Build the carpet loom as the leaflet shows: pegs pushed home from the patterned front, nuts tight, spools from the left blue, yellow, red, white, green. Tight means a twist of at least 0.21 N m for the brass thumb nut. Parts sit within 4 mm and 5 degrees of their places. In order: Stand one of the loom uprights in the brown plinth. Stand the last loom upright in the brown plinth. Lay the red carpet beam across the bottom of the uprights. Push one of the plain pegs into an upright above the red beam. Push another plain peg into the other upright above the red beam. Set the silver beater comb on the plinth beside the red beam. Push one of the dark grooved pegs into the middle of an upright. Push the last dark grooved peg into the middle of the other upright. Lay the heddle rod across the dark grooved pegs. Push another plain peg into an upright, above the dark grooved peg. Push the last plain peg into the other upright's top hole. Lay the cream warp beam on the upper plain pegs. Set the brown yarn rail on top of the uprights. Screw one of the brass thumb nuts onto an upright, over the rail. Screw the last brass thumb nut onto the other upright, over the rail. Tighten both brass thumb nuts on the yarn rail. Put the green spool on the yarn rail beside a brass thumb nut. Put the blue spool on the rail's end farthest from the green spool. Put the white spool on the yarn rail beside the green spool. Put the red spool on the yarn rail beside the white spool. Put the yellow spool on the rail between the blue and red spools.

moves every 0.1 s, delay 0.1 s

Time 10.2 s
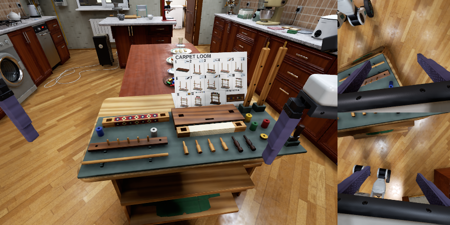C538 R566567297500600500599500485128e622533259 L400571319500600500401500514128e369512250 E509537

hold
R500498500 L500498500
R500492500e500492500 L500492500e500492500
R500484500e500483500 L500484500e500484500
R500477500e500479500 L500477500e500479500
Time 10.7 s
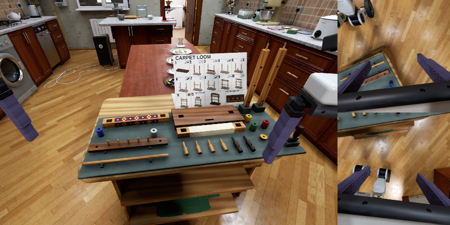C538 R566567297500600500599500485128e622534259 L400570319500600500401500514128e369513250 E509537

R500475500e499478501 L500475500e501477500
R500477500e499478501 L500477500e501478500
R500480500e500480500 L500480500e500480500
R500480500e500480500 L500480500e500480500
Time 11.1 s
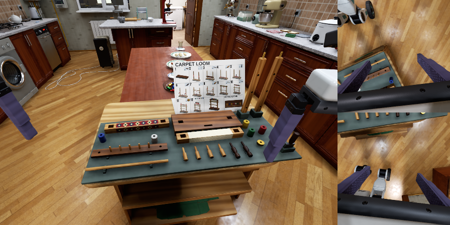C538 R566565297500600500599500485128e622533259 L400569319500600500401500514128e370513250 E509537

R500481500e500480500 L500481500e500480500
R500481500e500481500 L500481500e500480500
R500481500e500481500 L500481500e500480500
R500484500e501482499 L500484500e499482500
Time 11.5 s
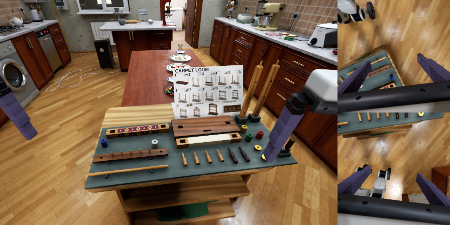C538 R566565297500600500599500485128e622534259 L400569319500600500401500514128e370513250 E509537

R500492500e501488499 L500491500e499489500
Le499496500
R500500500
L500500500
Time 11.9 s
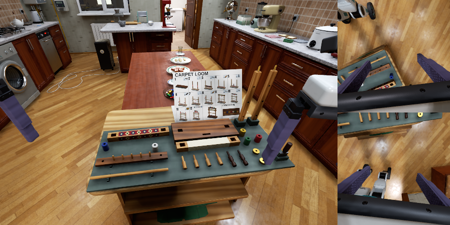C538 R566567297500600500599500485128e622533259 L400571319500600500401500514128e369513250 E509537

hold
hold
B500500496
B500500487
B500500475
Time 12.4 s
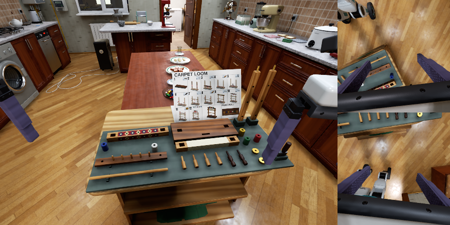C538 R566567297500600500599500485128e622533259 L400571319500600500401500514128e369512250 E509537

R501500500 L501499501 B500500462
B500500451
R501500499 L501500500 B500500442
R501500499 L501500500 B500500435
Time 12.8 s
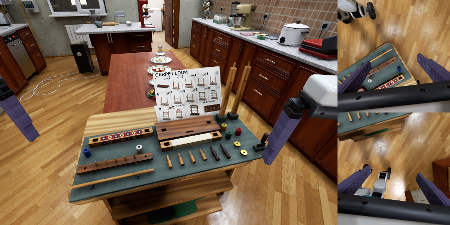C538 R566567297500600500599500485128e621533261 L400571319500600500401500514128e369512248 E509537

B500500429
B500500426
B500500426
L500500500 B500500427
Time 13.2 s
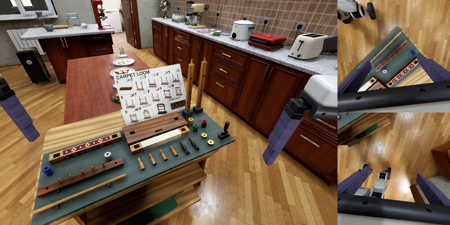C538 R566567297500600500599500485128e621533262 L400571319500600500401500514128e368512247 E509537

B500500430
B500500436
B500500445
B500500455
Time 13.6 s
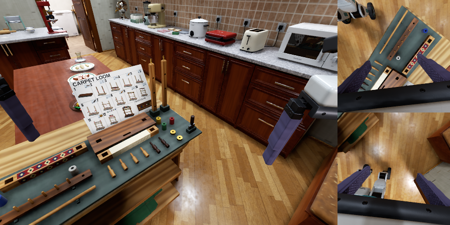C538 R566567297500600501599500485128e621533261 L400571319500600500401500514128e369512248 E509537

L499500500 B500500465
B500500477
R499500501 L499500499 B500500490
B504500498
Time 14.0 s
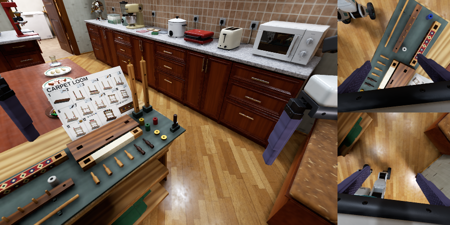C538 R566567297500600501599501485128e622533259 L400571319500600500401500514128e369512250 E509537

B514500500
R500500501 L500501501 B526500500
B537500500
B546500500
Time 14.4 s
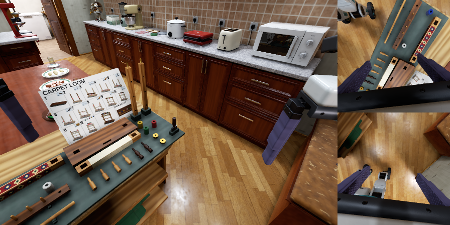C538 R566567297500600501599500485128e622533257 L400571319500600500401500514128e369513249 E509537

B553500500
L500500501 B559500501
B563500501
B564500500
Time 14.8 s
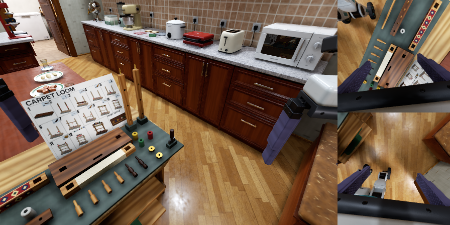C538 R566567297500600501599500485128e622533255 L400571319500600500401500514128e369513247 E509537

B563500500
B561500500
B556500500
B549500500
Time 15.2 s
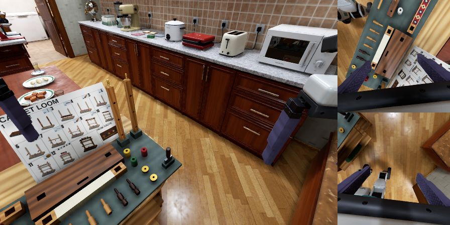C538 R566567297500600500599500485128e622533255 L400571319500600500401500514128e369512247 E509537

B541500501
B531500501
B520500500
B509500500
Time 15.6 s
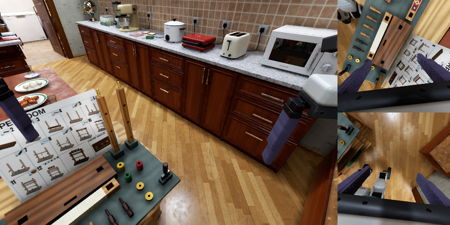C538 R566567297500600500599500485128e622533257 L400571319500600500401500514128e369512249 E509537

B501500504
B499500512
B500500522
B500500533
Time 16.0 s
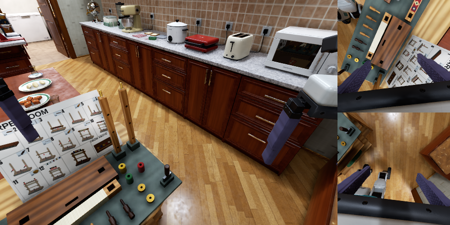C538 R566567297500600500599500485128e623533258 L400571319500600500401500514128e370512252 E509537

R499500501 L499501500 B500500542
R499500500 B501500550
B501500558
L500500500 B500500565
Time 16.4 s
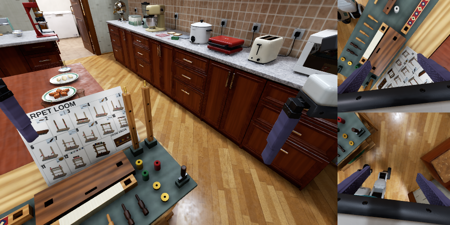C538 R566567297500600500599500485128e623533256 L400571319500600500401500514128e370513253 E509537

B500500570
R499499500 L499499499 B500500573
B500500576
B500500578
